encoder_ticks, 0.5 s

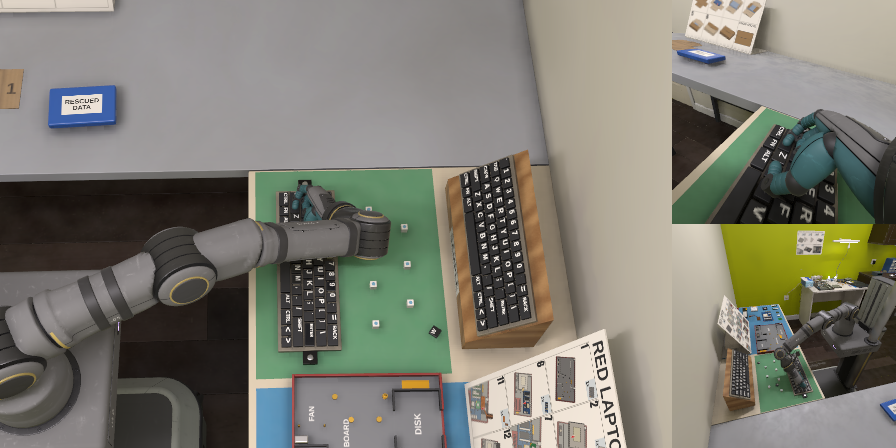R joints -26 77 -11 41 -122 -84 106, 459 308 13, -56 0 -83, 1 100 0, 16, tips 15 18 90, 15 56 91, 5 37 56. Torso joints 530. Base. Camera 451 -389 1443, 5 43 -90, 100 -4 4
1756,2926,1921,2520,658,1088,3249,16,15,18,90,15,56,91,5,37,56,530,0,0,2048

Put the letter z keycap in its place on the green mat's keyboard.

1753,2914,1920,2532,658,1087,3249,0,15,30,88,16,45,88,5,37,56,530,0,0,2048
